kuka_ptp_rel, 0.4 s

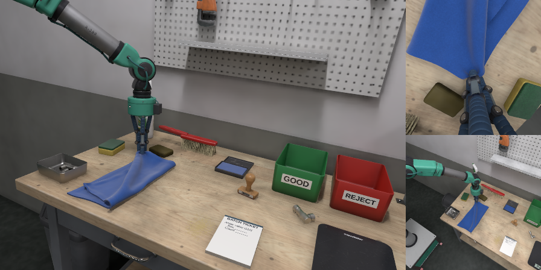R joints -48 53 21 51 -6 56 69, 676 682 42, 6 -6 -100, -30 -95 4, 7. Torso joints 239. Camera 1276 -103 468, -39 86 -34, 90 44 8

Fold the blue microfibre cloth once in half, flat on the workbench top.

PTP_REL {A1 -0.22, A2 0.50, A3 0.51, A4 0.19, A5 -0.22, A6 -1.16, A7 0.39}
GRIP(21.8)
